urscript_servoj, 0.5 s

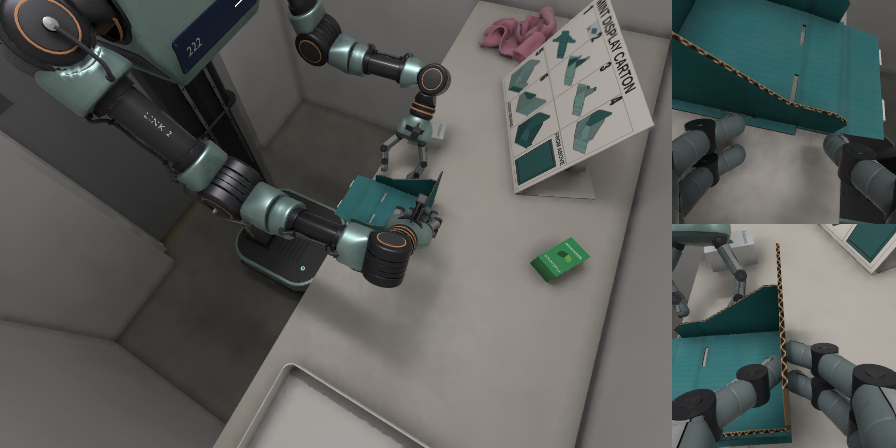R joints 28 -2 68 48 -93 6, 571 -44 137, 1 77 -64, 100 -2 0, 0, tips 0 -7 144, 12 7 146, -12 8 146. L joints 9 4 82 46 -93 12, 456 105 39, -4 -67 -74, -98 -12 17, 54, tips 0 36 145, 12 -35 146, -12 -35 146. Torso joints 851. Base. Camera 633 -402 796, -29 35 -89, 87 48 -10
servoj([0.4967, -0.0312, 1.1872, 0.8450, -1.6196, 0.1017]) # right
rq_move(255) # right
set_thumb([0.000, -0.007, 0.144]) # right
set_index([0.012, 0.007, 0.146]) # right
set_middle([-0.012, 0.008, 0.146]) # right
servoj([0.1525, 0.0627, 1.4305, 0.8008, -1.6279, 0.2073]) # left
rq_move(146) # left
set_thumb([0.000, 0.036, 0.145]) # left
set_index([0.012, -0.035, 0.146]) # left
set_middle([-0.012, -0.035, 0.146]) # left
set_torso([0.851])
set_base([0.000, 0.000, 0.0000])

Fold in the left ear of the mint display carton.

servoj([0.4976, -0.0320, 1.1753, 0.8413, -1.6164, 0.0976]) # right
set_thumb([0.000, 0.013, 0.134]) # right
set_index([0.012, -0.008, 0.139]) # right
set_middle([-0.012, -0.008, 0.138]) # right
servoj([-0.0278, 0.0169, 1.5922, 0.7959, -1.3680, 0.4352]) # left
rq_move(166) # left
set_thumb([0.000, 0.030, 0.145]) # left
set_index([0.012, -0.031, 0.146]) # left
set_middle([-0.012, -0.031, 0.146]) # left
set_base([0.000, 0.000, 0.0003])
